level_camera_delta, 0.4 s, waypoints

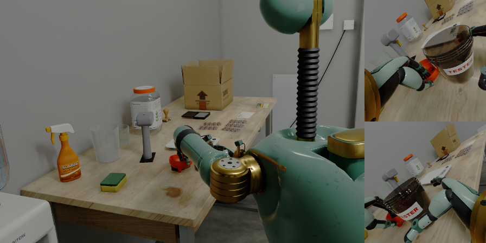R 69 523 1281, -98 17 7, 7 0 100, 81, tips 12 -31 89, 18 110 90, 3 110 91. L -19 526 1243, 13 97 21, 43 14 -89, 8, tips 13 -29 105, 18 -51 105, 4 -49 106. Camera 575, -2 28 96, 100 7 0

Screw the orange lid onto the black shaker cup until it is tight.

R503500500500500500500t500500500 L499498499500500500492t499498500i500507500m500503499
